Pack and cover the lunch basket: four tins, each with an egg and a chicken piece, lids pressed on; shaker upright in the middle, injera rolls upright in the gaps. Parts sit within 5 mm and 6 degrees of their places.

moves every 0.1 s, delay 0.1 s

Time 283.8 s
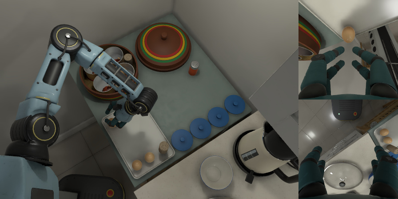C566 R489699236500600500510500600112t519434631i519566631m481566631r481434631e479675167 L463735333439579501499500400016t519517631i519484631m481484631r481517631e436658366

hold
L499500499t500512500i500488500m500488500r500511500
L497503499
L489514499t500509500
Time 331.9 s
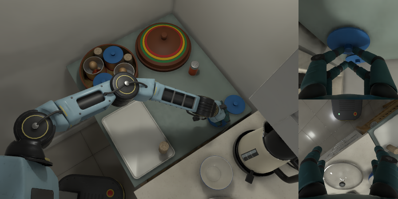C566 R489699237500600500510500600112t519434631i519566631m481566631r481434631e479675167 L579753340555582514475500597014t518516630i519485630m481494627r481506627e478678336

L494456501500505500500t500492498i500513495m500504499r500496499e490476522
L484442505500510500500t500496499i500508497m500499501r500501501
L464444513500518500500t500494498i500510496m500501500r500499500
L444456521500526500500t500492497i500513495m500504498r500496498
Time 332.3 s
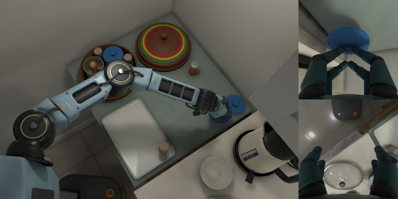C566 R489699236500600500510500600112t519434631i519566631m481566631r481434631e479675167 L577739341556582511482500598015t518516631i519484631m481493628r481507628e475672343

L429473527500532500500t500491496i500515494m500506497r500494497
L421487530499536501500t500489496i500517493m500508496r500492496
L419494531499539501500t500489495i501519491m500509495r500491495
L419498531499542501500t500488495i501520491m500510495r500490495
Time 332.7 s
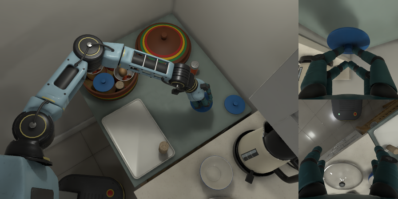C566 R489699237500600500510500600112t519434631i519566631m481566631r481434631e479675167 L554731350556582491517499598015t518515630i519484631m481494628r481506628e453664360

L420498531499545500500
L421497531499547500500i501520491
L421497531499548499500
L421497530499549499500
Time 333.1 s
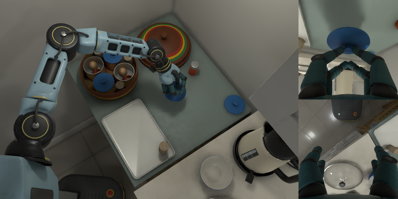C566 R489699237500600500510500600112t519434631i519566631m481566631r481434631e478675167 L528731361544583465563500578014t518515630i519485631m481494627r481506627e435658366

L421497530499549500500
L421498530499549500500
L421498530499549501500e498503501
L421498529499548501500e499503501
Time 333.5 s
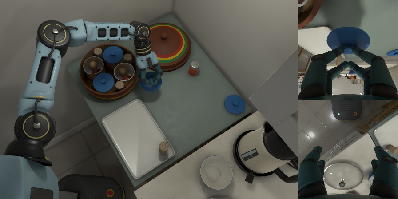C566 R489699237500600500510500600112t519434631i519566631m481566631r481434631e478675167 L501731371519582447595499532014t518515630i519485631m481494627r481506627e428655367

L421498529499547501500e497503501
L420499529499545501500
L420499529500543501500
L420499528500541501500
